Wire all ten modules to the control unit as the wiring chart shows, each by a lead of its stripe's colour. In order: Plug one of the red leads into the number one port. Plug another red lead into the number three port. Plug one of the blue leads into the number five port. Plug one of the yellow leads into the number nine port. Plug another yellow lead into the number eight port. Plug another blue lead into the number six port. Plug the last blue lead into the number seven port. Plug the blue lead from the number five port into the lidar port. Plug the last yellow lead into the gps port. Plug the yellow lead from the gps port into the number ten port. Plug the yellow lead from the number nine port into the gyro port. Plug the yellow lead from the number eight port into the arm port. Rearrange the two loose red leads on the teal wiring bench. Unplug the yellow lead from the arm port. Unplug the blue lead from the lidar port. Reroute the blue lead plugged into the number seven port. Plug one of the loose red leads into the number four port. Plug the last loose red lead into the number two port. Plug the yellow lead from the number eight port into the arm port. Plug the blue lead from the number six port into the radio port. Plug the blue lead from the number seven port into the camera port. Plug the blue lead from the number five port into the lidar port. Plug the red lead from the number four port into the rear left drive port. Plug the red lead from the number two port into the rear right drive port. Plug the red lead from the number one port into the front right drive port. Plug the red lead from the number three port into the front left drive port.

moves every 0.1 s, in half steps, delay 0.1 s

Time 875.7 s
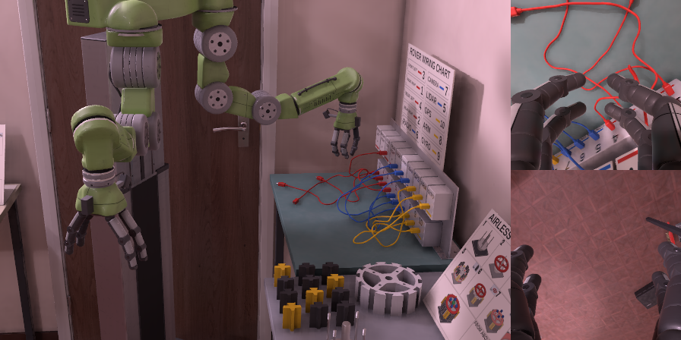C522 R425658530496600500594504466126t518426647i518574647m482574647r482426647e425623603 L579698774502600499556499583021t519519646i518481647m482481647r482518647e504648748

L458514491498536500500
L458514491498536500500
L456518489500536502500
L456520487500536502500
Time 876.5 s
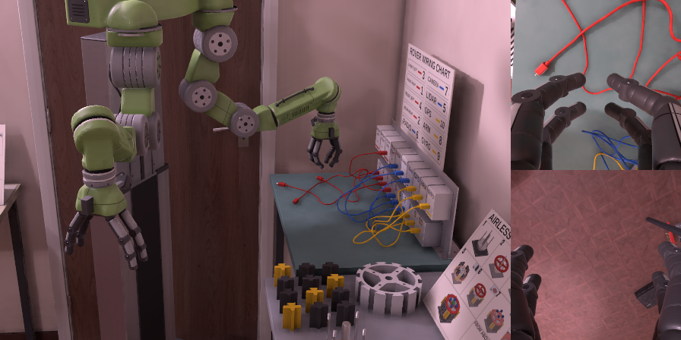C522 R425658530496600500594504466126t518426647i518574647m482574647r482426647e425623603 L563706767501600497589500545021t519519646i518481647m482481647r482518647e488656744

L458522487500536500500
L458522487500536500500
L458522487500536500500
L458524489500536502500
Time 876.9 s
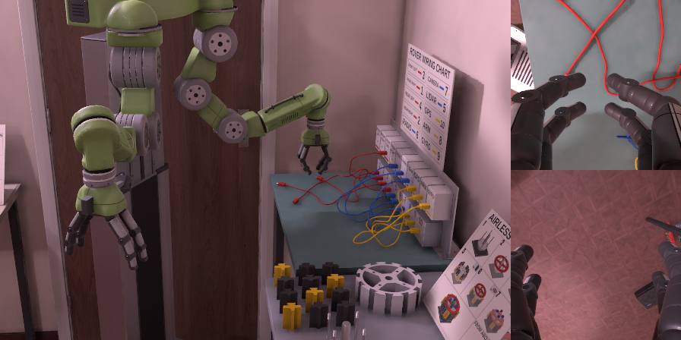C522 R425658530496600500594504466126t518426647i518574647m482574647r482426647e425623603 L554711762501600498598500519021t519519646i518481647m482481647r482518647e479660740

L456524489498536502500
L456526487498536500500
L462534489500532500500
L468542493500526500500
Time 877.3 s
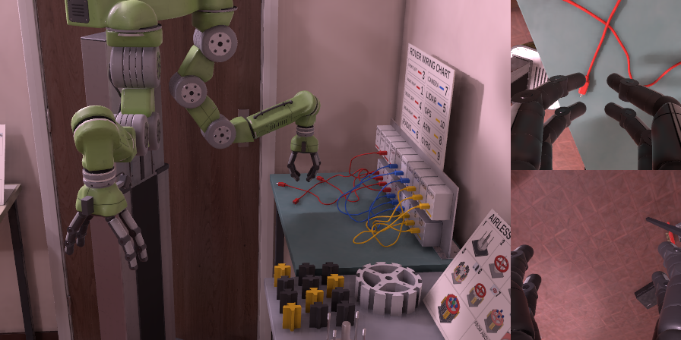C522 R425659530496600500594504466126t518426647i518574647m482574647r482426647e425623603 L544716758500600497600500493021t519519646i518481647m482481647r482518647e470664737

L480542496500516500500
L492536500500506500500
L498528500500502500500
L498522502
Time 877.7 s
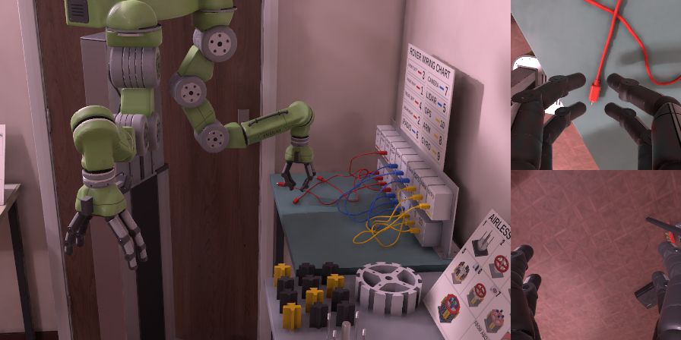C522 R425659530496600500594504466126t518426647i518574647m482574647r482426647e425623603 L540725757499600498599501483021t519519646i518481647m482481647r482518647e465667735

L500516502
L500512502
L498508502
L498506502
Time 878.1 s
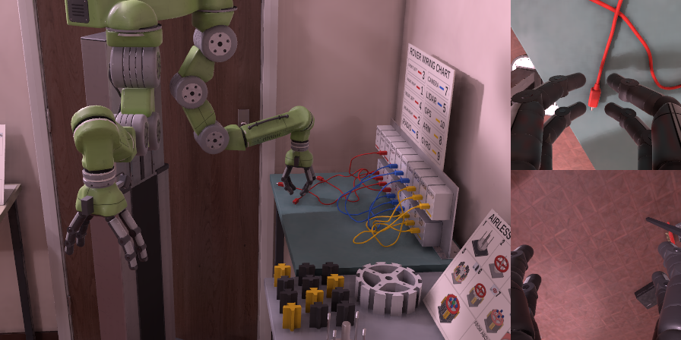C522 R425659530496600500594504466126t518426647i518574647m482574647r482426647e425623603 L540728757499600498599501483021t519519646i518481647m482481647r482518647e464667735

L500502502
hold
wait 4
L498500504
hold
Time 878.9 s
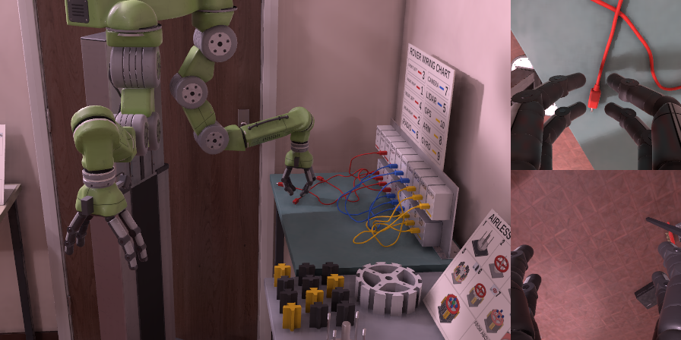C522 R425659530496600500594504466126t518426647i518574647m482574647r482426647e425623603 L540728757499600498599500483021t519519646i518481647m482481647r482518647e464668735

hold
L500500502
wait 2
L500502502
L500504504
L500506504
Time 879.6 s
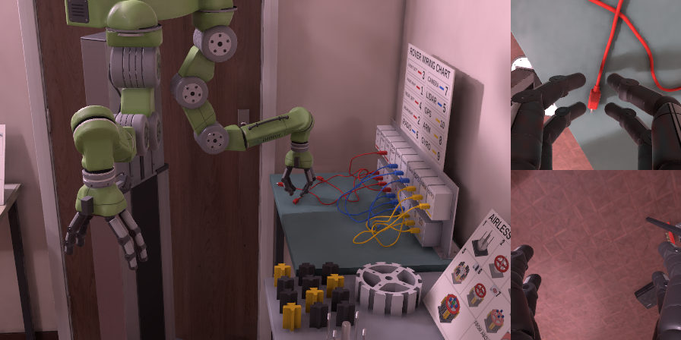C522 R425659530496600500594504466126t518426647i518574647m482574647r482426647e425623603 L541729757499600498599500483021t519519646i518481647m482481647r482518647e465668735

L500510506498502500500
L500512506
L502514506
L502514506500502500500
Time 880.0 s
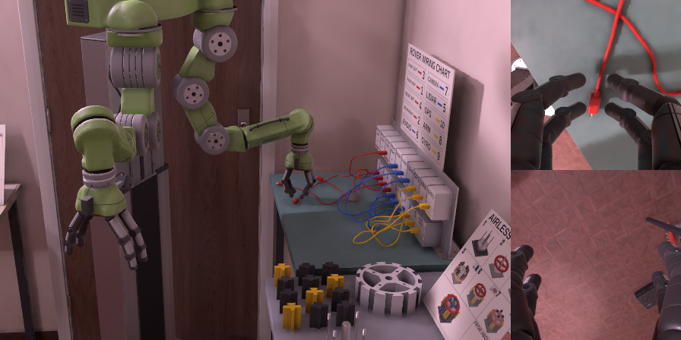C522 R425659530496600500594504466126t518426647i518574647m482574647r482426647e425623603 L541731757499600497598501482021t519519646i518481647m482481647r482518647e465668736

L500514506
L498512504
L500510502
L498508502
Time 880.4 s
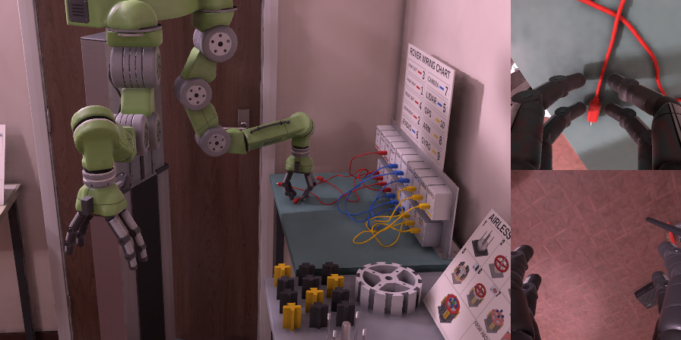C522 R425658530496600500594504466126t518426647i518574647m482574647r482426647e425623603 L541734758499600497598501481021t519519646i518481647m482481647r482518647e466670736

L500506502
hold
L498504500
Le502514502
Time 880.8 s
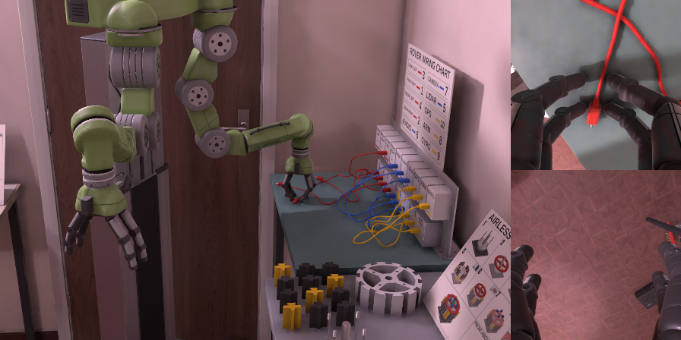C522 R425659530496600500594504466126t518426647i518574647m482574647r482426647e425623603 L541734758499600497598501481021t519519646i518481646m482481647r482518647e466671736

Li500501500
L500504502
hold
Lt500498500i500502500m500503500r500497500
Lt500496500i500504500m500505500r500495500
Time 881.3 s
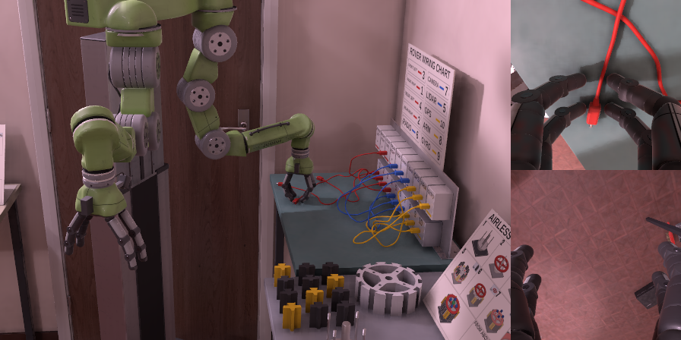C522 R425659530496600500594504466126t518426647i518574647m482574647r482426647e425623603 L541734758499600497598501481021t519519646i518482646m482481647r482518647e466672736

L500502502t500496500i500504500
Lt500496500i500504500m500505500r500495500
Lt500496500i500504500m500505500r500495500
L498502502t500496500i500504500m500501500r500498500
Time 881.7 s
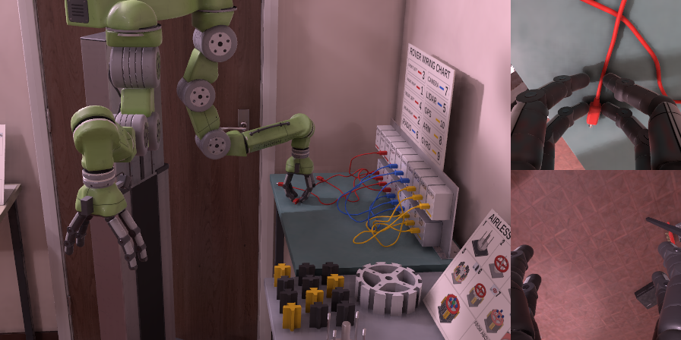C522 R425659530496600500594504466126t518426647i518574647m482574647r482426647e425623603 L541734758499600497598501481012t519514646i518486646m482485647r482514647e466672736

Lt500496500i500504500r500500499
Lt500495500i500505500r500500499
Lt500495500i500505500
Lt500495500i500505500
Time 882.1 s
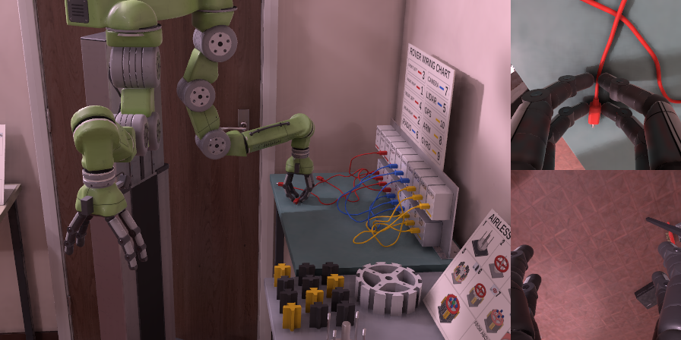C522 R425659530496600500594504466126t518426647i518574647m482574647r482426647e425623603 L541734758499600497598500481002t519509647i518491646m482485647r482514647e466672736

Lt500495500i500505500
L498498502500498500500t500495500i500505500
L498494502t500494500i500506500
L502486502498496500500t500496499i500505499m500502499
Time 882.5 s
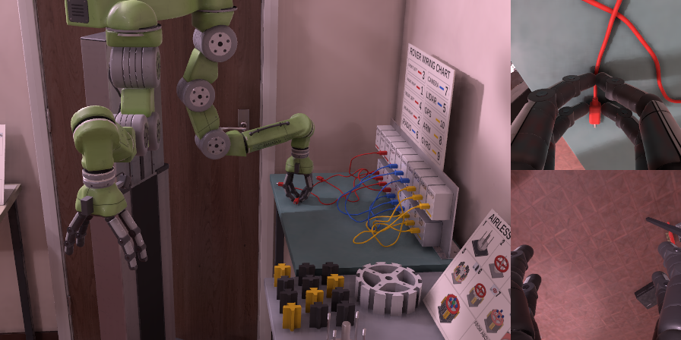C522 R425659530496600500594504466126t518426647i518574647m482574647r482426647e425623603 L541734758499600497598500482000t519505648i518493648m482485647r482514647e466672736

L504478502498492500500t500486493i500520490m500519492r500482493
L502476502500492500500t500475484i500535476m500534481r500467482
L502478502500492500500t500469478i500543465m500543471r500458471
L500486502
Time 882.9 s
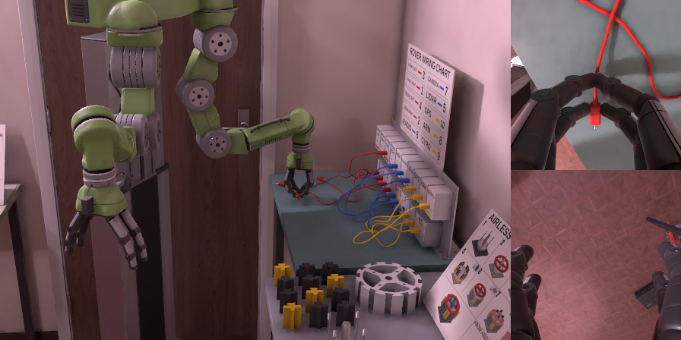C522 R425658530496600500594504466126t518426647i518574647m482574647r482426647e425623603 L542729758499600497599500487000t519501646i518495647m482488646r482512646e467671736

Lr500459472
Lt499472480m500541472
hold
L500500502
L502498502500498500500
L502498502500496500500
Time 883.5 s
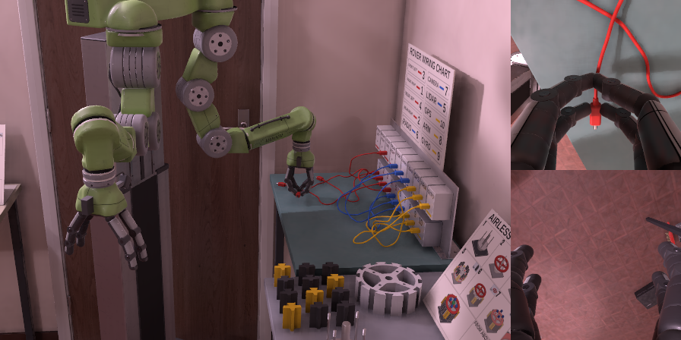C522 R425658530496600500594504466126t518426647i518574647m482574647r482426647e425623603 L542728758499600497599500488000t519501646i518495647m482489646r482512646e467671736

L504496502500492500500
L506492502500488500500
L510488502500482500500
L514486502500478500500
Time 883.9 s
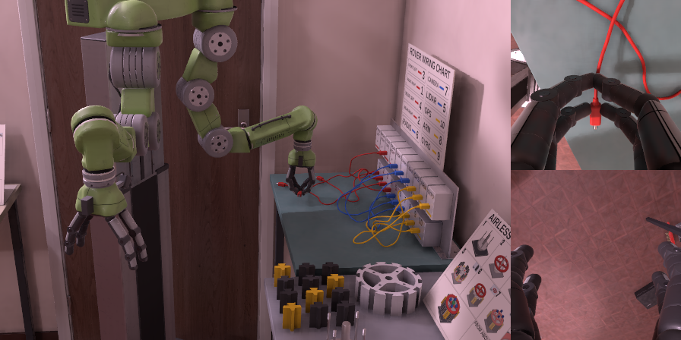C522 R425659530496600500594504466126t518426647i518574647m482574647r482426647e425623603 L544727758499600497600501495000t519501646i518495647m482489646r482512646e468670737

L516484502500472500500
L518482502500468500500
L520478502500466500500
L522476502500464500500
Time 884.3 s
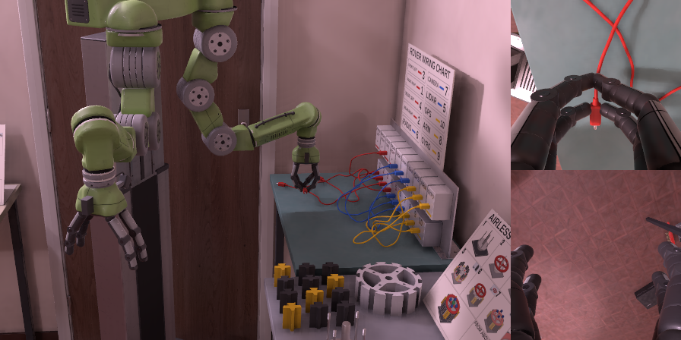C522 R425658530496600500594504466126t518426647i518574647m482574647r482426647e425623603 L548724759500600497599501517000t519501646i518495647m482489646r482512646e472669738

L524476502500464500500
L524476502500464500500
L526474500500464500500
L528474501500462500500
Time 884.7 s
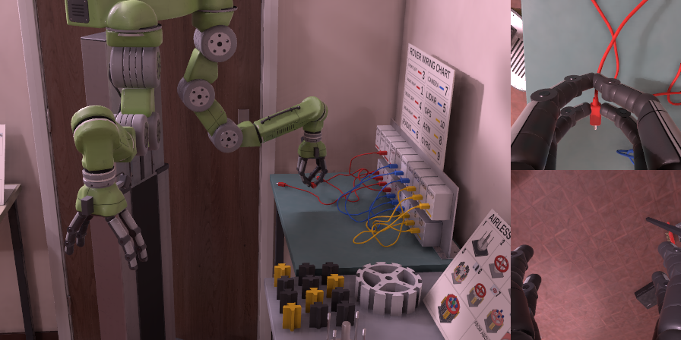C522 R425658530496600500594504466126t518426647i518574647m482574647r482426647e425623603 L554719760501600497591500542000t519501646i518495647m482489646r482512646e478666739

L530474501500462500500
L530472503500464500500
L532470503500464500500
L532472503500462500500
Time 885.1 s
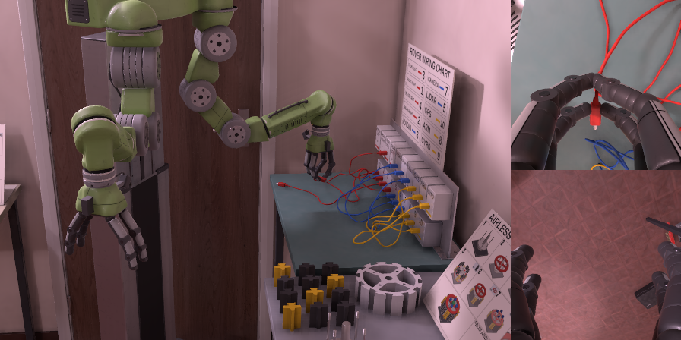C522 R425658530496600500594504466126t518426647i518574647m482574647r482426647e425623603 L559714761501600498578500563000t519501646i518495647m482489646r482512646e483664741

L532472501500462498500
L532472501500464498500
L534472501500464500500
L536472501500462500500
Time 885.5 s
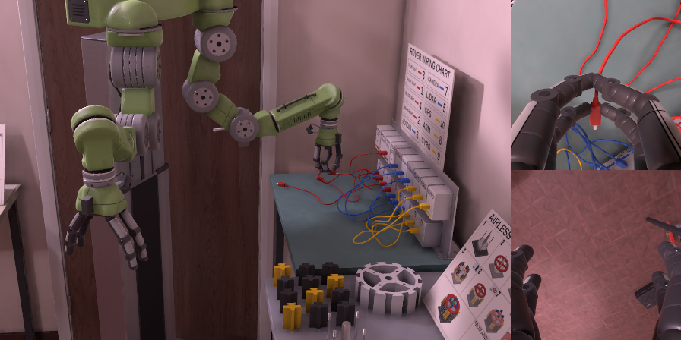C522 R425658530496600500594504466126t518426647i518574647m482574647r482426647e425623603 L567707763502600499555500584000t519501646i518495647m482489646r482512646e491658743

L536476503500462500500
L538480503500464500500
L542484503500464500500
L544486503500462500500
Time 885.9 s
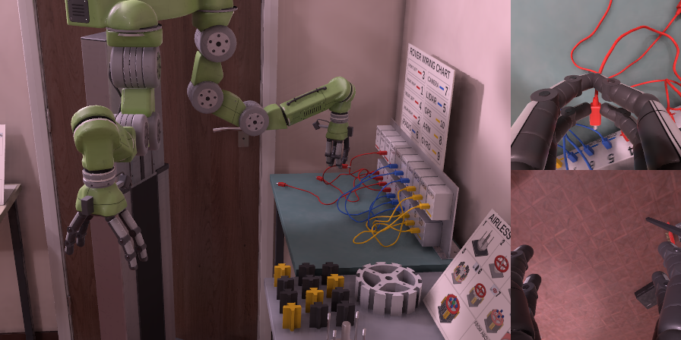C522 R425658530496600500594504466126t518426647i518574647m482574647r482426647e425623603 L575702764502600499530500595000t519501646i518495647m482489646r482512646e500653744

L544486503500462502500
L546486503500464502500
L548486505500464502500
L548488505502464500500
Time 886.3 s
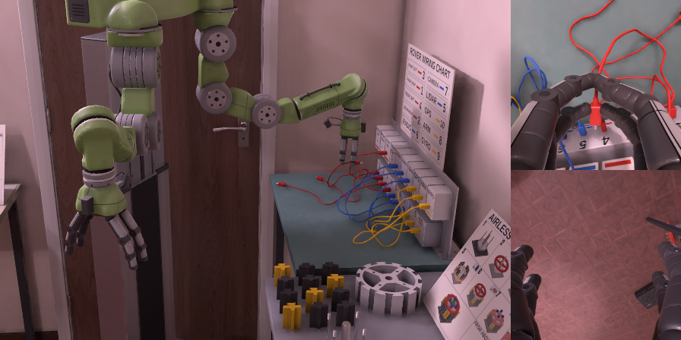C522 R425658530496600500594504466126t518426647i518574647m482574647r482426647e425623603 L582700765500600500506500600000t519501646i518495647m482489646r482512646e508648745

L550490505502470500500
L550494505500478500500
L544496503500488498500
L532500503500494498500
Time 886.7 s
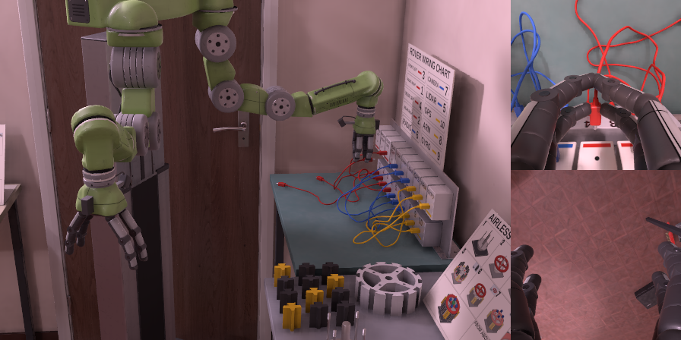C522 R425658530496600500594504466126t518426647i518574647m482574647r482426647e425623603 L594698766498600500483500599000t519501646i518495647m482489646r482512646e520641747

L524502504
L516502504
L512500502
L510498502
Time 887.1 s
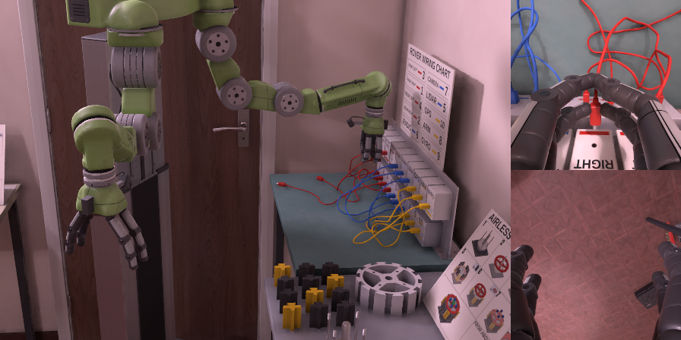C522 R425658530496600500594504466126t518426647i518574647m482574647r482426647e425623603 L598699767499600500481500598000t519501646i518495647m482489646r482512646e524640748

L506500502
L504498502
hold
L498498500
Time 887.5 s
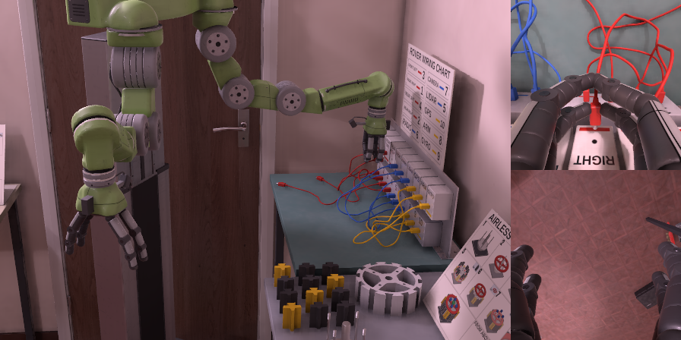C522 R425658530496600500594504466126t518426647i518574647m482574647r482426647e425623603 L600699767499600500481500598000t519501646i518495647m482489646r482512646e525639748

hold
hold
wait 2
L500498502
L502498502
